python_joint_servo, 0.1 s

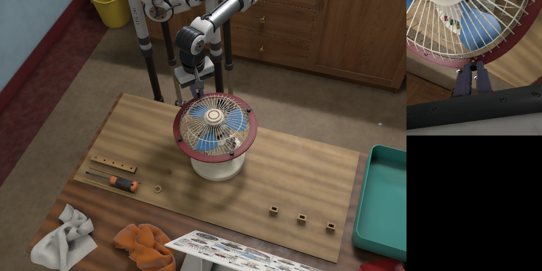R joints -97 108 75 123 -113 -92 -65, 564 192 231, 0 0 -100, 58 -81 0, 11. Torso joints 678. Base. Camera 1413 462 1297, -54 -17 -83, -19 98 -8
arm.servo_j([-1.688, 1.891, 1.312, 2.154, -1.977, -1.597, -1.138])
arm.gripper.move(0.011)
torso.move(0.678)
base.move(0.000, 0.000, 0.000)

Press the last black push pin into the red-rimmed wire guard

arm.servo_j([-1.693, 1.883, 1.320, 2.167, -1.966, -1.590, -1.141])
arm.gripper.move(0.000)
